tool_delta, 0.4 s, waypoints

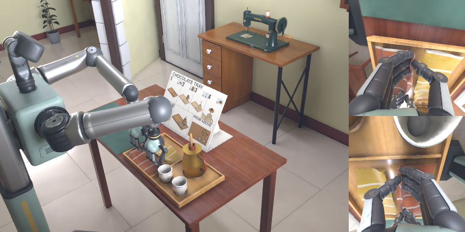R -165 1083 1318, -1 100 -2, -77 -2 -64, 0, tips 0 -21 142, 23 -6 144, 0 -4 145, -23 -6 144. L -250 1081 1437, -1 100 -1, 77 1 64, 0, tips 0 19 143, 23 5 144, 0 1 146, -23 5 144. Base. Camera 1883, -4 53 84, 100 8 0

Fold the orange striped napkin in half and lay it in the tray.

R499492498500500500513t500502503i500520503m500517501r500522503 L499508498500500500516t500500502i500478503m500482502r500478503 B500500500
